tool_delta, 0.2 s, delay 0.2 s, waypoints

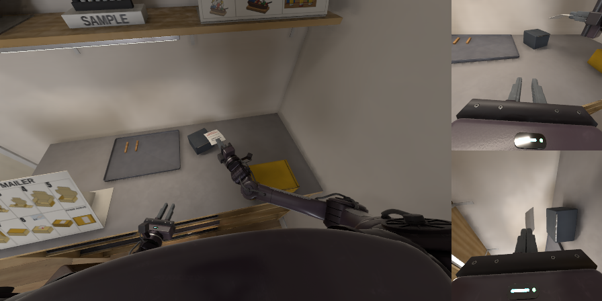R -35 574 463, -47 5 88, 2 100 -4, 0. L -242 666 177, 10 38 92, 99 0 -11, 21. Base. Head -9 54. Camera 1550, 0 81 58, 100 0 0

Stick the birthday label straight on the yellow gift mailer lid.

R518504474500499501501 L511518510500500500496 B499500500 E499499
